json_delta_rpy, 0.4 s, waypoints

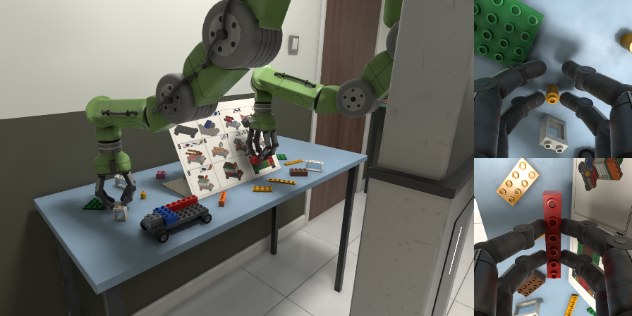R 420 -161 100, 0 0 -100, 100 0 0, 9, tips 19 -12 145, 18 13 146, -18 13 145, -18 -13 146. L 568 289 25, 0 0 -100, -34 -94 0, 14, tips 19 16 146, 18 -14 146, -18 -16 146, -18 15 146. Base. Camera -237 587 413, 69 -66 -31, -69 -72 0

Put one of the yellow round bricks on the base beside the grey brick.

{"right": {"grip": 0.00, "thumb": {"thumb_x": 0.0, "thumb_y": 20.9, "thumb_z": -11.0}, "index": {"index_x": 0.0, "index_y": -30.0, "index_z": -17.0}, "middle": {"middle_x": 0.0, "middle_y": -27.0, "middle_z": -14.0}, "ring": {"ring_x": 0.0, "ring_y": 26.0, "ring_z": -13.0}}, "left": {"grip": 0.00, "thumb": {"thumb_x": 0.0, "thumb_y": -8.6, "thumb_z": -2.6}, "index": {"index_x": 0.0, "index_y": 11.5, "index_z": -3.3}, "middle": {"middle_x": 0.0, "middle_y": 11.5, "middle_z": -3.1}, "ring": {"ring_x": 0.0, "ring_y": -11.9, "ring_z": -3.7}}, "base": {"forward": 0.2, "left": 0.0, "turn_left": 0.0}}
